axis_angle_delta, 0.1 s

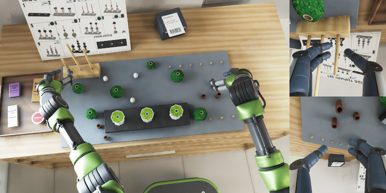R 602 -150 128, 43 24 -87, -50 87 -1, 45, tips 0 -31 145, 12 30 147, -12 30 147. L 711 489 103, 77 -27 -57, 33 94 0, 28, tips 0 23 145, 12 -23 146, -12 -22 146. Camera 230 193 1082, 33 -3 -94, -11 -99 -1

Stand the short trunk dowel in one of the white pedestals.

right position: 0.0 0.0 0.0; gripper: 4.4; thumb: 0.0 0.0 0.0; index: 0.0 0.0 0.0; middle: 0.0 0.0 0.0
left position: 0.0 0.1 0.0; rotation: -0.80 -0.31 0.51 0.2; gripper: 2.9; thumb: 0.0 0.1 0.0; index: 0.0 0.0 0.0; middle: 0.0 0.0 0.0
